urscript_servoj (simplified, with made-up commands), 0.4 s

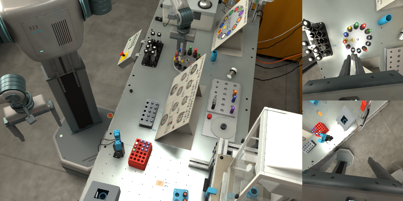R joints 109 41 -96 121 -74 88 -101, 493 -170 1304, 0 0 -100, 0 -100 0, 128. L joints 93 122 -118 124 -106 70 -37, 191 619 1046, 1 0 -100, 67 74 0, 15. Torso joints 939. Base. Camera 1128 -26 2254, -50 24 -83, 44 90 0
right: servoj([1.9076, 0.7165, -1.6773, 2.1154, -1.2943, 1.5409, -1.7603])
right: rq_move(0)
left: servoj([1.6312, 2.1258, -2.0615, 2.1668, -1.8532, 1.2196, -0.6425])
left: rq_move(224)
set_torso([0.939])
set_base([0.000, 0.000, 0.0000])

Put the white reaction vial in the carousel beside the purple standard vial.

right: servoj([1.9074, 0.7155, -1.6775, 2.1143, -1.2943, 1.5409, -1.7605])
left: servoj([1.6386, 2.1013, -2.1266, 2.1352, -1.8809, 1.1659, -0.6344])
left: rq_move(254)
set_base([0.000, 0.000, 0.0001])
